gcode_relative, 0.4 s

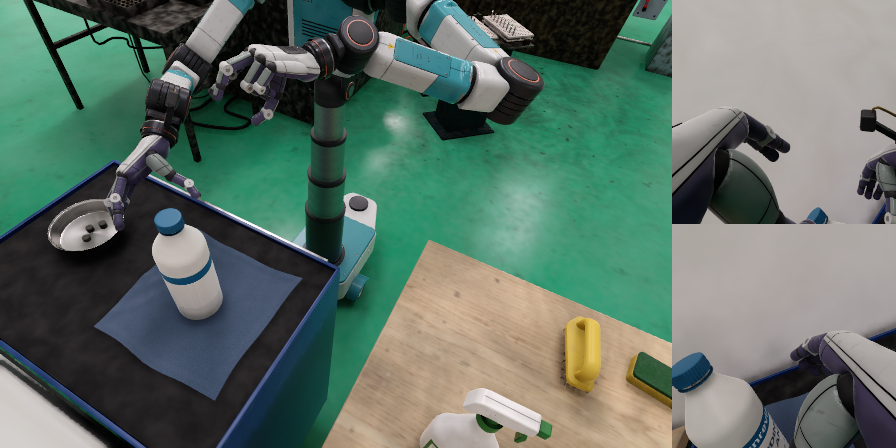R 692 35 254, 37 77 -51, 90 -43 0, 93, tips 15 -20 117, 21 114 113, 4 115 117, -13 116 114, -28 111 92. L 547 124 415, 69 -28 -67, -56 39 -73, 69, tips 15 -5 122, 24 -89 123, 6 -90 123, -8 -31 78, -18 -32 70. Camera 978 517 779, -60 -28 -75, -48 88 5

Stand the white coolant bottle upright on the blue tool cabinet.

T1 G91 G1 X-56.1 Y-57.2 Z31.1 A-2.8 B1.2 C-6.3 S93.1
T1 M100 (thumb) 1.5 -0.9 -0.3
T1 M100 (middle) 0.0 0.9 -0.1
T2 G91 G1 X-22.8 Y58.5 Z5.9 A0.1 B0.0 C5.3 S69.8
